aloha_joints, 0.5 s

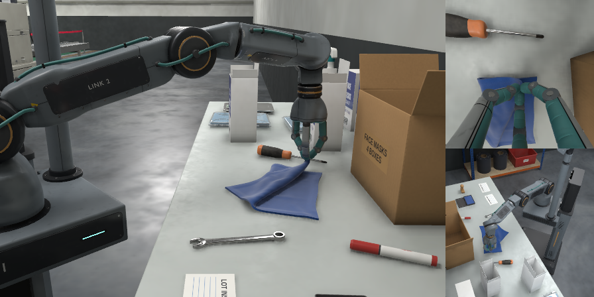R joints -72 67 32 -28 94 45, 275 667 55, 1 3 -100, 100 -2 1, 1, tips 0 -7 147, 9 5 146, -7 4 147. Torso joints 537. Camera 850 -160 380, -70 65 -30, 68 74 0
[-1.258, 1.168, 0.565, -0.494, 1.639, 0.789, 0.01, 0.000, -0.007, 0.147, 0.009, 0.005, 0.146, -0.007, 0.004, 0.147, 0.537]

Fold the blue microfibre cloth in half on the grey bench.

[-1.252, 1.163, 0.581, -0.470, 1.592, 0.801, 0.16, 0.000, 0.016, 0.133, -0.018, -0.010, 0.126, 0.019, -0.011, 0.125, 0.537]
